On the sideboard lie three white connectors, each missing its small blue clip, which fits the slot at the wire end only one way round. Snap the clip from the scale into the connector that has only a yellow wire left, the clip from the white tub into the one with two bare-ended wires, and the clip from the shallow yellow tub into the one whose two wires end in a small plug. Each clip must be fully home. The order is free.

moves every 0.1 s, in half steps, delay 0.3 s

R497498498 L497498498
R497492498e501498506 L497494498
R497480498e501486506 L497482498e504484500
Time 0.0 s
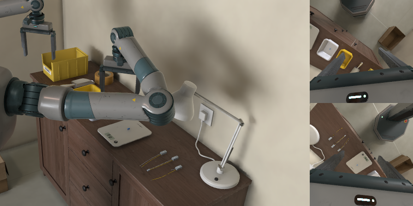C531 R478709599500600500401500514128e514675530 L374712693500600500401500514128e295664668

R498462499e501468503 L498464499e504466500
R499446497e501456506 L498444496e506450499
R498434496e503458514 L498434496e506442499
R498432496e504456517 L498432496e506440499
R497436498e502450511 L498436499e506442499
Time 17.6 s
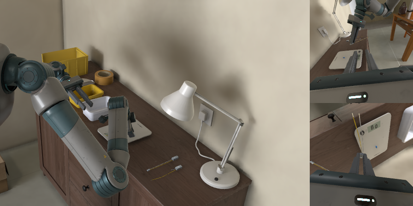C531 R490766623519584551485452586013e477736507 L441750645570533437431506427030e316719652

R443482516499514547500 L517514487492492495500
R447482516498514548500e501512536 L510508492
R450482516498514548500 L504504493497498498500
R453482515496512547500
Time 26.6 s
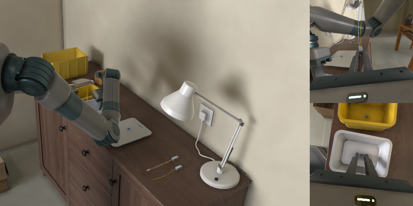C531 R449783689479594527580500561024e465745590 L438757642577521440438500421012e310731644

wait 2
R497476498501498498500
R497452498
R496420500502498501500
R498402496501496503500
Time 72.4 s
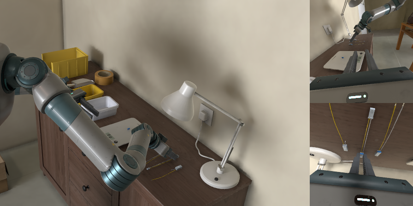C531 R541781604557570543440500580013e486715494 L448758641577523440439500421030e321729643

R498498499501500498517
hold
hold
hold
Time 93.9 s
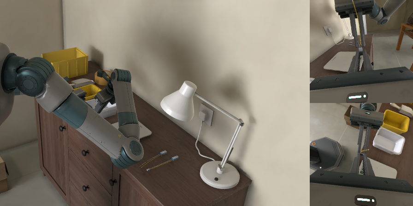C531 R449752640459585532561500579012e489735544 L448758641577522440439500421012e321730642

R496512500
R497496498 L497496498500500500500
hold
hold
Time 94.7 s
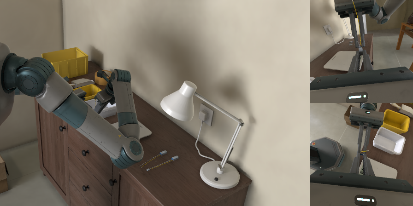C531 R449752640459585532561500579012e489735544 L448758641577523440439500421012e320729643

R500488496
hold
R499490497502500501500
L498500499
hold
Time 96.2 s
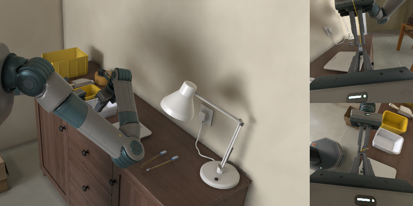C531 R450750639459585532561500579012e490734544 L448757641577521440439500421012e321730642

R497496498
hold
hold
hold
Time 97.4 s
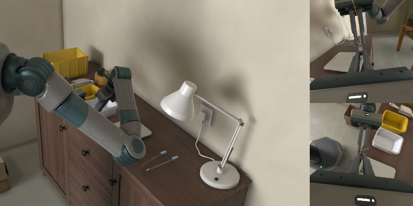C531 R450749639460586532561500579012e490733545 L448757641578520440439500421012e321730642

R496506500
R497506501
R498506499
R498506499
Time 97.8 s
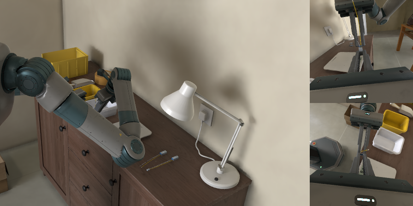C531 R450751639459586532561500579012e490733545 L448757641577521440439500421012e321730642

R497506498
R497506498
R496508500
R496510500 L499492497
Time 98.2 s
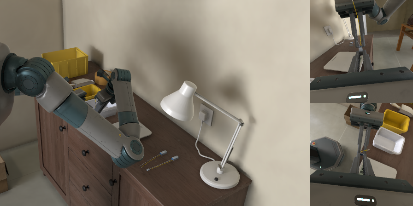C531 R449752640459586532561500579012e489734544 L448757641577521440439500421012e321730642

R496510500
R497512498
R497512498
R498498499500500500500 L497496498500500500500
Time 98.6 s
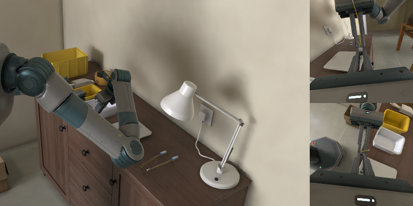C531 R449753640459585532561500579012e489734544 L448758641577522440439500421012e321730642

R498496496
hold
hold
L498498499
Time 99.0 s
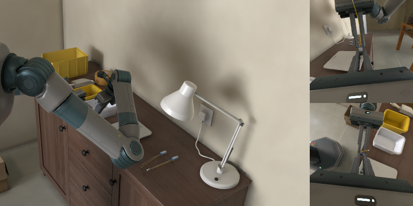C531 R449753640459585532561500579012e489735544 L448758641577522441439500421012e321730642

hold
R498498499498500499500
R499494497499500502500
R499490497
R500490496
hold
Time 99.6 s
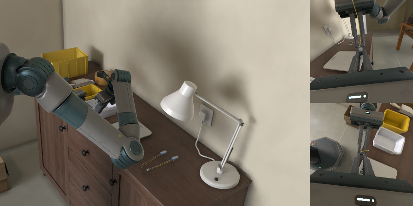C531 R449753640459585532561500579012e489734544 L448758641577522440439500421012e321730642

L496502500
hold
hold
hold
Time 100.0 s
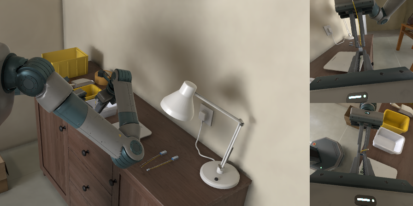C531 R450752639458585532561500579012e489734544 L448757641577522440439500421012e321730642

R497494498
hold
hold
hold
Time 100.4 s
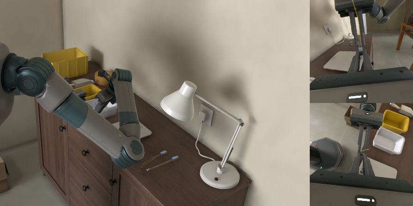C531 R450751639458585532561501579012e489734544 L448758641577522440439500421012e321730642

R498498499
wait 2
R499494497
R499490497 L499494497
R500488496 L499492497499500497500
R498488496
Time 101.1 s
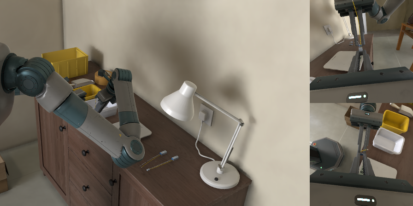C531 R450751639458585532561501579012e490734544 L448758641577522440439500421012e321730642

R498488496499502497500 L498494496
R499488497 L498494496
R499488497
hold
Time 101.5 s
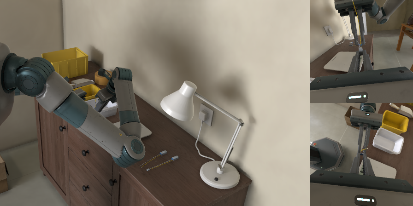C531 R450750639458585532561501579012e490733544 L448757641577521440439500421012e321730642

hold
L498498499500500500500
hold
hold
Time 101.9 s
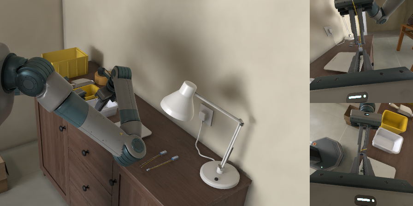C531 R450749639460586532562500579012e491732545 L448757641578521440439500421012e321730642

R496498500
R496500500500498500500
R494502501
R494504501
R496506500
R496508500
R496508500
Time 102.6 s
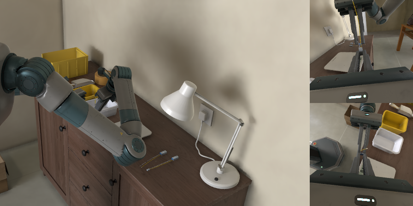C531 R450749639459586531561500579012e491732545 L448757641578520440439500421012e321730642

R496508500
R496506500
R497506498
R497504498
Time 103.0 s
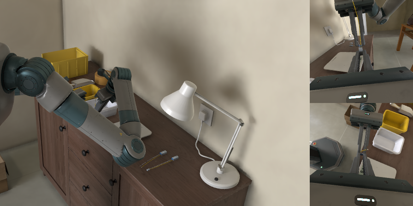C531 R450750639459586531561500579012e490733545 L448757641577521440439500421012e321730642

R497506498
R497506498
R496508500
R496508500
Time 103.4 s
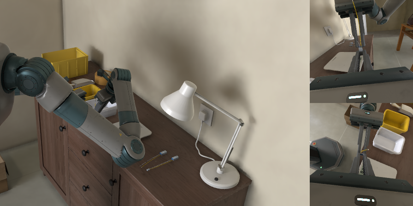C531 R449751640459586531561500579012e490733545 L448757641577521440439500421012e321730642

R496510500
R497510498
R497512498
R497512498
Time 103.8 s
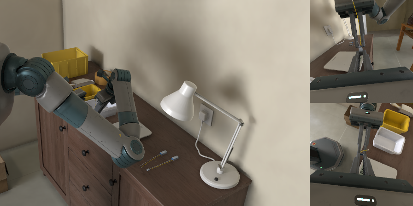C531 R449752640459585532561500579012e490734544 L448758641577522440439500421012e321730642

R498498499500500500500 L497496498500500500500
R498496496
L497496498
hold
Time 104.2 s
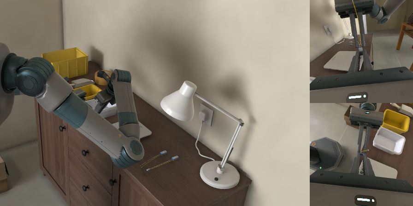C531 R449753640459585532561500579012e489734544 L448758641577522441439500421012e321730642

hold
hold
R499496497
R499492497
R499490497
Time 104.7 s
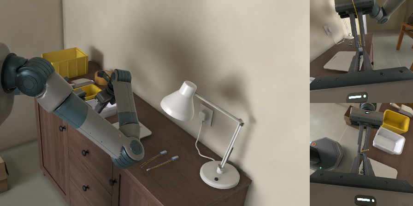C531 R449752640458585532561500579012e489734544 L448758641577522440439500421012e321730642

hold
hold
hold
R499498497
R498500496502500501515
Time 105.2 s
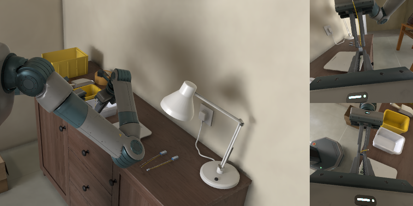C531 R449752640459585532561500579012e490734544 L448757641577522440439500421012e321730642

R498500496502500501511
hold
hold
hold
R497500501505500508500
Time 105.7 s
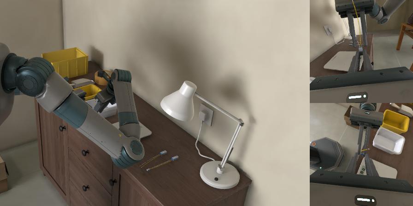C531 R449752639458585532561500579026e489734543 L448758641577522441439500421012e321730642

R497502501512500515500
R496504500518498523500
R496504500522500528500
R496504500525500532500
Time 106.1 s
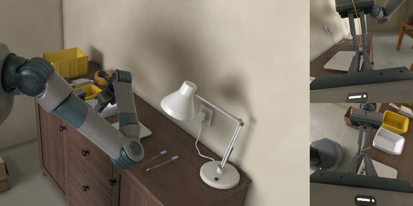C531 R449752640457584533561500579023e489734543 L448758641577522441439500421012e321730642

R496504500525500532500
R498504499524500529500 L498498499
R498504499520500525500
R498502499514502519500
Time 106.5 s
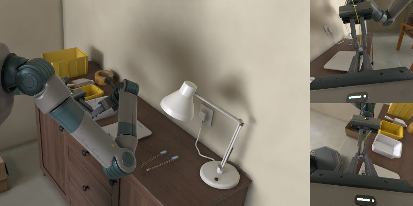C531 R449753640444571543561500580023e483740535 L448758641577522441439500421012e321730642

R498500499510502514500
hold
hold
hold
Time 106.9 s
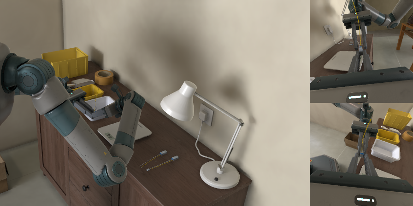C531 R449754640435557550561500579023e475746530 L448758641577522441439500421012e321730642

hold
R497498498500500500477
hold
hold
hold
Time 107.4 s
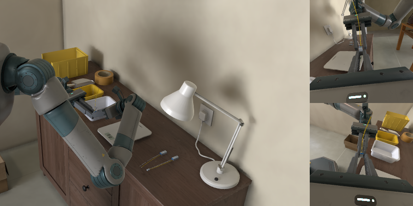C531 R449754640434555551561500579023e473747529 L448758641577522441439500421012e321730642

L498498499500500500518
hold
hold
hold
R507498493500498496500
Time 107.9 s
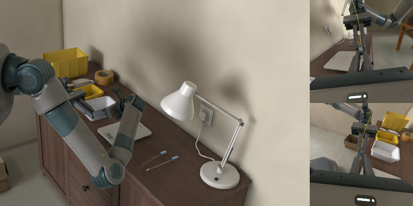C531 R449754640434555551561500579012e473747529 L448758641577522440439500421019e321730642

R525500480503496488500
R539504468504494479500
R549510460504492467500e523474472
R553512458504490460500
R551514461505488456500
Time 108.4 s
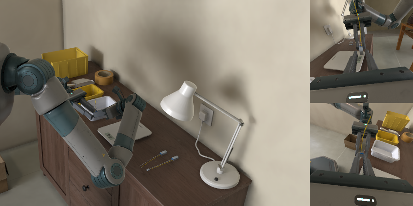C531 R449754639434555551561499579012e473747528 L448758641577522440439500421030e321729642

R551516464506488454500
R549516464506488454500
R550516466507488452500
R549514464505488451500
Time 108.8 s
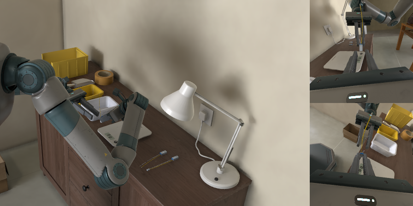C531 R459756633444567549554485582012e477742522 L448758641577522440439500421030e321729642

R549514464505488451500
R550512466505488451500
R552512467505488451500
R552512467507488452500
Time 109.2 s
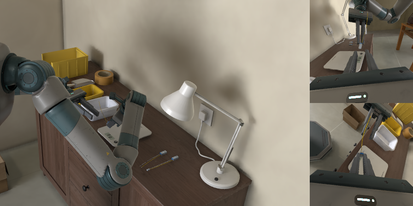C531 R467759627461578548542468585012e480737516 L448758641577522440439500421030e321729642

R553512465504488453500
R554512463504488453500
R556512464504488453500
R561512463502486452500
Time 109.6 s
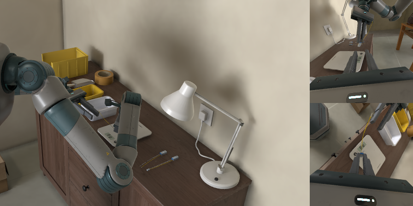C531 R476762622480585549525456586012e480734509 L448758641577522440439500421030e321729642

R564512462502486452500
R568512460499484452500
R571512460498484454500
R577512457497484453500
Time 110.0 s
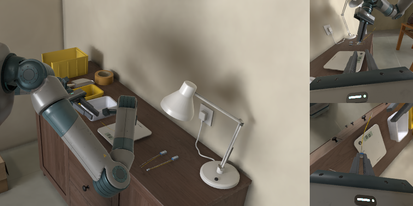C531 R486764616500587550506450586012e478731501 L448758641577522440439500421030e321729642

R583514455494484454500
R587514453491482454500
R594516453488482455500
R600516450486480455500
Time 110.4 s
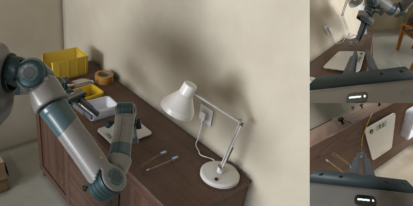C531 R498767610518585550485452586012e475728493 L448758641577522440439500421030e321729642

R606518449483482456500e508460469
R610518446482480458500
R610518446481482459500
R607516447481482459500
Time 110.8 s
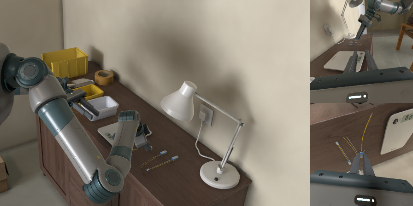C531 R513770602534581548464463586012e474723486 L448758641577522440439500421030e321729642

R595514454483484463500e491502492
R580514460485486467500e484516495
R559520471489490476500e484522499
R536526480492492483500
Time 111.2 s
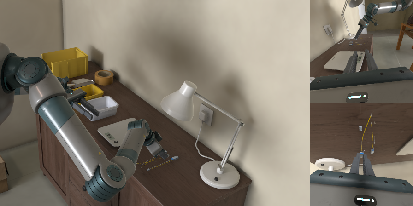C531 R529773595545577545450480584012e476716482 L448758641577522440439500421030e321729642

R521530490495496490500
R509530494497498493500
R502524497
hold
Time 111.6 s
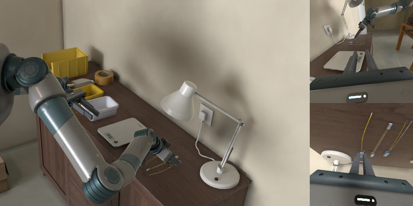C531 R542776588555572543441497581012e473718481 L448758641577522440439500421030e321730642

hold
hold
hold
R497498498501500498518
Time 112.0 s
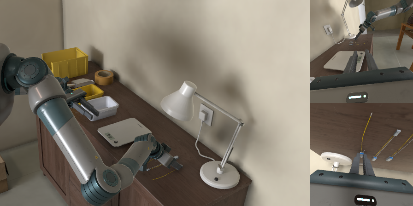C531 R545781588557571542440501580012e472721482 L448758641577522440439500421030e321730642

hold
hold
hold
hold
hold
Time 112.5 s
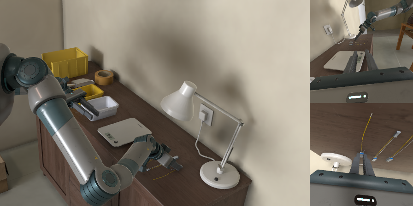C531 R544782587557570542440501580012e471721482 L448758641577522440439500421030e321730642

hold
R498496499
R497484498
R492464495
R478440498
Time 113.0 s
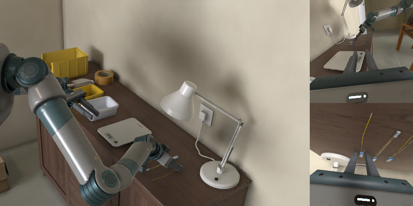C531 R544782587557570542440501580030e471721482 L448758641577522440439500421030e321730642

R457422504
R437418517e509480494
R426426527
R427440532
